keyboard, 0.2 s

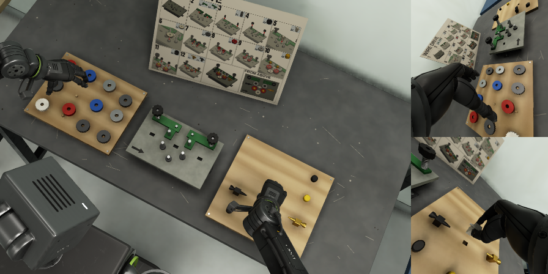R 262 1311 337, 4 100 8, 46 -9 88, 3, tips 13 27 104, 13 48 105, 6 38 53, -8 34 48, -18 35 43. L -282 1252 613, 0 100 0, -95 0 -30, 81, tips 13 10 103, 18 -89 104, 3 -90 105, -11 -90 102, -24 -88 86. Base. Camera 1396, 7 93 36, 100 -8 0

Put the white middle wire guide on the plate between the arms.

R> a33 r16 w22 x3
